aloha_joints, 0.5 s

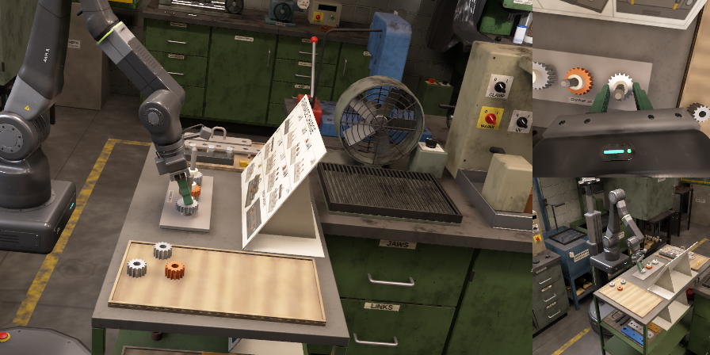R joints 6 24 108 12 29 -28, 480 -82 68, 34 7 -94, 22 -98 0, 42. Torso joints 480. Base. Camera 540 -1416 737, 9 91 -41, 99 -3 13
[0.099, 0.419, 1.891, 0.217, 0.504, -0.489, 0.38, 0.480, 0.000, 0.000, 0.000]

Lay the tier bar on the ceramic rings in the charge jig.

[0.094, 0.305, 1.838, 0.166, 0.668, -0.425, 0.38, 0.480, 0.000, 0.000, 0.000]
